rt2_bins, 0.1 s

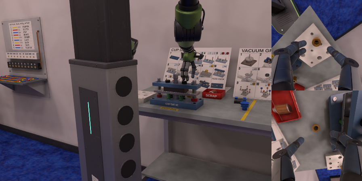R 538 156 130, -1 -1 -100, -98 -21 1, 69, tips 0 -43 145, 12 43 147, -12 43 147. L 319 421 101, 0 0 -100, 46 89 0, 55, tips 0 37 145, 12 -35 147, -12 -36 147. Base. Camera -558 -728 387, 61 76 -23, 77 -63 -5

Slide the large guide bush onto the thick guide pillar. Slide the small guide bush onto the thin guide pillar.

0 128 128 119 128 128 128 133 128 128 128 128 128 128 128 128 128 128 128 128 128 128 128 144 128 128 128 128 128 128 128 129 128 128 128 128
